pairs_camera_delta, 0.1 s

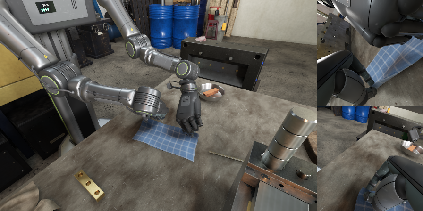R -49 60 714, -27 65 71, 52 -52 68, 0, tips 18 47 146, 20 66 148, 8 52 80, -12 49 70, -25 47 64. L 134 109 642, 39 83 41, 43 -55 72, 0, tips 17 -46 147, 20 -65 149, 8 -51 80, -12 -50 70, -26 -47 64. Camera 515, -2 -80 -60

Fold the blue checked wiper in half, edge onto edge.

R: position x=+4 y=-2 z=+9 grip=+8 thumb thumb_x=-1 thumb_y=-11 thumb_z=+2 index index_x=-2 index_y=+8 index_z=+2 middle middle_x=+0 middle_y=+0 middle_z=+8 ring ring_x=+0 ring_y=+0 ring_z=+4 little little_x=+0 little_y=+0 little_z=+6 | L: position x=+4 y=-2 z=+9 grip=+4 thumb thumb_x=+1 thumb_y=+7 thumb_z=+1 index index_x=-1 index_y=-7 index_z=+1 middle middle_x=+0 middle_y=+0 middle_z=+5 ring ring_x=+0 ring_y=+3 ring_z=+7 little little_x=+0 little_y=+0 little_z=+3
